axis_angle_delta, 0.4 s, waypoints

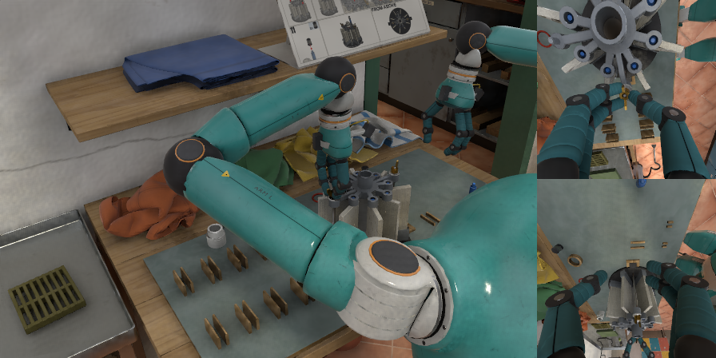R 427 -252 193, 0 26 -97, -100 0 0, 53, tips 0 -36 145, 12 35 146, -12 35 146. L 406 65 200, 0 0 -100, -98 22 0, 4, tips 0 11 145, 12 -12 146, -12 -9 145. Base. Camera -257 574 753, 74 -41 -53, -51 -86 -6

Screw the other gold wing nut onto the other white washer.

right position: 0.0 0.0 0.0; gripper: 5.4; thumb: 0.0 0.0 0.0; index: 0.0 0.1 0.0; middle: 0.0 0.1 0.0
left position: 0.2 0.1 0.0; rotation: 0.00 0.00 -1.00 43.9; gripper: 0.0; thumb: 0.0 -1.0 -0.4; index: 0.0 0.8 -0.3; middle: 0.0 0.3 -0.1
base: 0.0 0.0 0.0
